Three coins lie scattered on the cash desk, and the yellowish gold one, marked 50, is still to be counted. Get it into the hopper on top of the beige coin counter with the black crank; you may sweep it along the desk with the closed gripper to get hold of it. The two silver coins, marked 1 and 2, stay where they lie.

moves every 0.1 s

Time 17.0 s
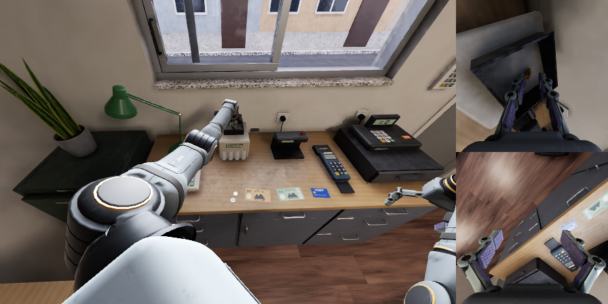C546 R640619300500600500426500568106e588589243 L510639445513582556519443580026e478582336

L499496496
L498491492
L497483487
L495475481
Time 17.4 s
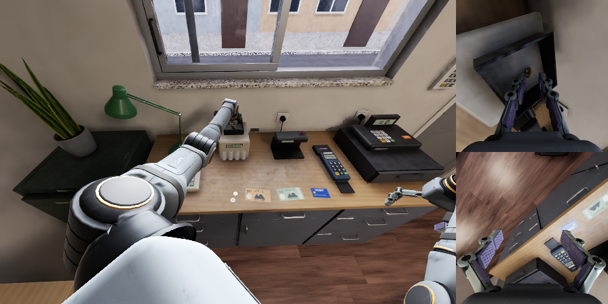C546 R640620300500600500426500568106e588589243 L510638444513582556519443580026e476585334

L493469475
L492465467
L491463460500500500540
L491466455500500500540
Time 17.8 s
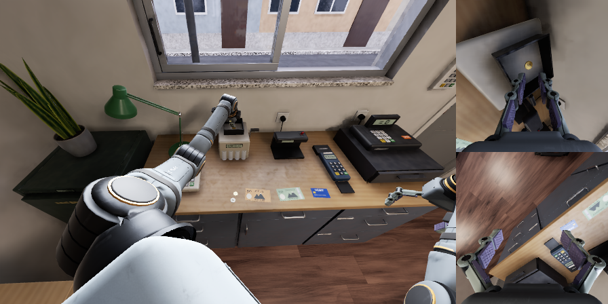C546 R640619300500600500426500568106e588589243 L508628436513582556519442579026e467594330

L490471454500500500540
L490479456499500500540
L491485461499500500540
L494491472499500500540
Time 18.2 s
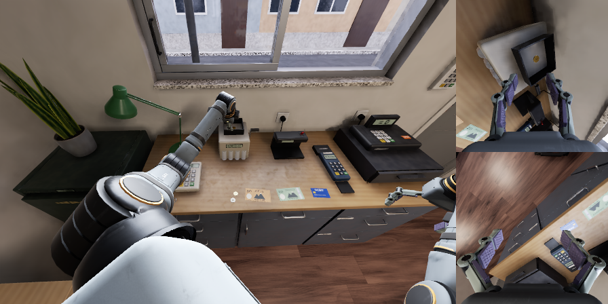C546 R640619301500600500426500568106e588589244 L505621424513581557519442579064e455599326

L497495483499500500540
L499498492499500500528
hold
hold
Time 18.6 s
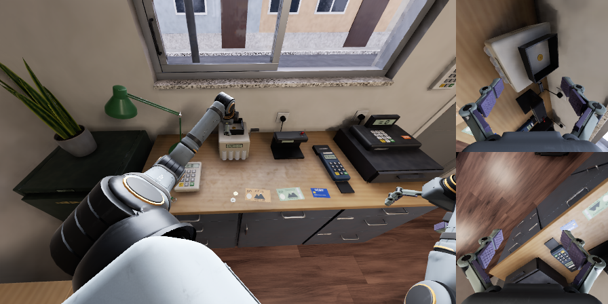C546 R640619301500600500426500568106e588589244 L504620420513582556519442580106e451600325

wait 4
L500498498
L500498497
hold
hold
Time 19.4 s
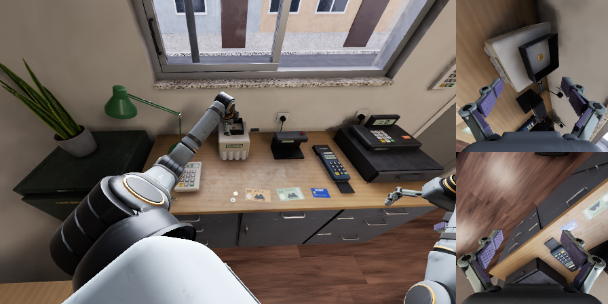C546 R640619301500600500426500568106e588589243 L504620420513582556519443580106e451600325

hold
hold
hold
hold
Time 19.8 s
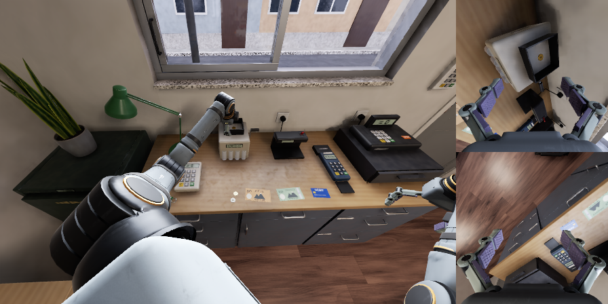C546 R640619301500600500426500568106e588589243 L504620420513582556519443580106e451600325

hold
hold
L500498498
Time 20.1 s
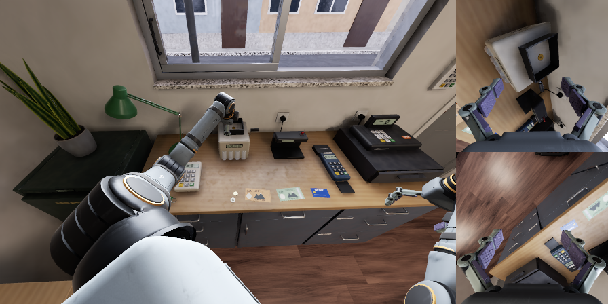C546 R640619301500600500426500568106e588589243 L504620420513582556519443580106e451600325

done
